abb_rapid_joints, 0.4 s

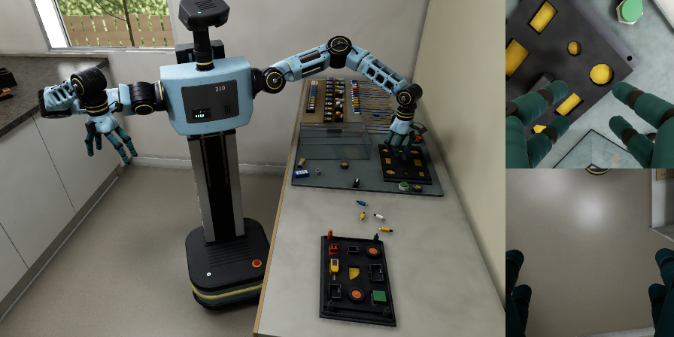R joints 148 83 -115 124 114 -113 -11, 329 -334 319, 0 0 -100, 57 82 0, 112, tips 19 -66 131, 19 66 131, -19 66 131, -19 -66 131. L joints 18 109 -48 75 -64 68 -101, 303 671 116, 0 1 -100, 33 -94 0, 38, tips 18 27 131, 19 -27 131, -19 -27 131, -19 27 131. Torso joints 679. Base. Camera 1319 -111 881, -80 16 -58, 24 97 -5
T_ROB_R: MoveAbsJ [148.3,83.4,-115.5,123.5,114.1,-113.0,-11.4], vmax, fine, tool0;
T_ROB_R: g_MoveTo 111.7;
T_ROB_R: Set_thumb [18.6,-65.9,131.1];
T_ROB_R: Set_index [18.6,65.8,131.2];
T_ROB_R: Set_middle [-18.6,65.8,131.2];
T_ROB_R: Set_ring [-18.6,-65.7,131.2];
T_ROB_L: MoveAbsJ [18.5,108.7,-48.3,75.3,-64.0,68.0,-100.9], vmax, fine, tool0;
T_ROB_L: g_MoveTo 37.9;
T_ROB_L: Set_thumb [18.1,27.2,130.6];
T_ROB_L: Set_index [18.6,-26.9,130.9];
T_ROB_L: Set_middle [-18.6,-26.9,131.0];
T_ROB_L: Set_ring [-18.6,26.8,130.9];
Set_torso [679.2];
Set_base [0.0,0.0,0.0];

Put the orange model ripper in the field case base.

T_ROB_R: MoveAbsJ [148.2,83.2,-115.6,123.4,114.1,-112.9,-11.4], vmax, fine, tool0;
T_ROB_R: Set_thumb [18.6,-65.8,131.2];
T_ROB_R: Set_index [18.6,65.7,131.2];
T_ROB_R: Set_middle [-18.6,65.7,131.2];
T_ROB_L: MoveAbsJ [18.3,108.4,-48.0,75.1,-64.2,68.1,-100.9], vmax, fine, tool0;
T_ROB_L: g_MoveTo 38.0;
T_ROB_L: Set_thumb [18.1,26.4,130.5];
T_ROB_L: Set_index [18.6,-26.2,130.9];
T_ROB_L: Set_middle [-18.6,-26.9,130.9];
T_ROB_L: Set_ring [-18.6,27.0,130.9];
Set_base [-96.9,61.3,-7.1];
